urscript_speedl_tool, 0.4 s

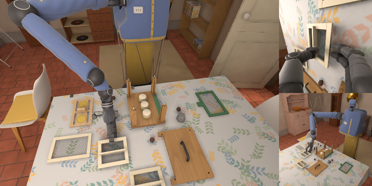R -149 748 356, 10 79 -60, -14 61 78, 34, tips 0 -29 176, 15 27 178, -15 27 178. Base. Camera 785, 0 73 68, 100 0 0

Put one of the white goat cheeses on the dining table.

speedl(in_tool([0.001, 0.038, -0.029, 0.00, 0.00, 0.00]), a=5)
rq_move(198)
set_thumb([0.000, 0.000, 0.000])
set_index([0.000, 0.000, 0.000])
set_middle([0.000, 0.000, 0.000])
set_base([0.000, 0.000, 0.000])
